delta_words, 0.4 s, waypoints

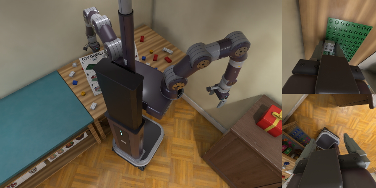R 497 1014 625, 0 100 0, 26 0 -97, 94. L -386 1120 1149, 0 100 0, 66 0 -75, 42. Base. Camera 1148, 0 83 55, 100 0 0

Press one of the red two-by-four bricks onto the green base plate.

R right 0 tipaway 0 L right 1 up 9 away 1 ccw 1 B500500500
